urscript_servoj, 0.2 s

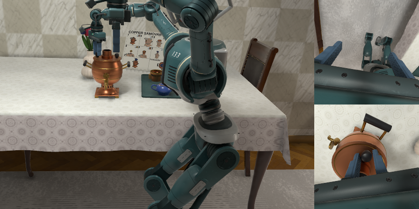R joints -34 129 15 69 -52 81 -42, 470 -524 1025, 0 -1 -100, 57 -82 1, 29. L joints -13 144 46 95 145 -101 40, 352 224 1230, 0 0 -100, 0 -100 0, 110. Torso joints 340. Base. Camera 334 1353 1466, -11 -92 -37, -99 9 5
servoj([-0.5911, 2.2473, 0.2594, 1.2035, -0.9013, 1.4077, -0.7380]) # right
rq_move(187) # right
servoj([-0.2232, 2.5061, 0.8035, 1.6573, 2.5322, -1.7656, 0.6967]) # left
rq_move(0) # left
set_torso([0.340])
set_base([0.000, 0.000, 0.0000])

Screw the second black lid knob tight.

servoj([-0.5910, 2.2473, 0.2591, 1.2035, -0.9016, 1.4075, -0.7395]) # right
rq_move(197) # right
